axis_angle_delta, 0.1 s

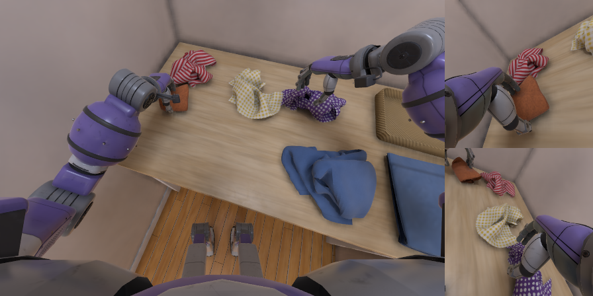R 488 -262 931, -1 0 -100, 87 50 0, 55, tips 15 12 124, 21 82 125, 4 82 125, -13 83 122. L 527 179 863, 16 0 -99, -99 -3 -16, 71, tips 14 -4 124, 21 -90 125, 4 -90 125, -13 -91 122. Base. Head 0 66. Camera 142 0 1300, 41 0 -91, 0 -100 0

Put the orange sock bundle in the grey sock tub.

right position: 0.0 0.0 0.0; gripper: 5.5; thumb: 0.0 0.0 0.0; middle: 0.0 0.1 0.0
left position: 0.1 0.0 -1.4; rotation: 0.83 -0.09 0.55 0.1; gripper: 7.1; thumb: 0.0 0.0 0.0; index: 0.0 -0.1 0.0; middle: 0.0 0.0 0.0; ring: 0.0 0.0 0.0
base: 0.0 0.0 0.0
